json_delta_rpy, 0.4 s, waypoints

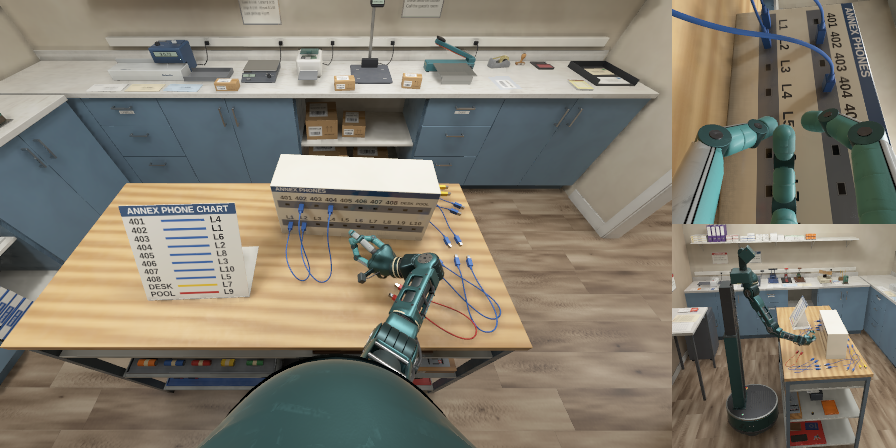R 607 -61 91, 76 65 -2, 38 -42 83, 20, tips 0 -16 153, 24 14 152, 10 -6 134. Base. Head 0 50. Camera 107 0 749, 64 0 -77, 0 -100 0

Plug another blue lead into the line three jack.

{"arm": {"position": {"x": -10.2, "y": -140.6, "z": 13.7}, "rotation": {"roll": -24.5, "pitch": -5.1, "yaw": -3.6}, "thumb": {"thumb_x": 0.0, "thumb_y": 0.2, "thumb_z": -0.4}, "index": {"index_x": -0.5, "index_y": 0.4, "index_z": -0.5}, "middle": {"middle_x": 0.5, "middle_y": -0.1, "middle_z": -0.6}}}
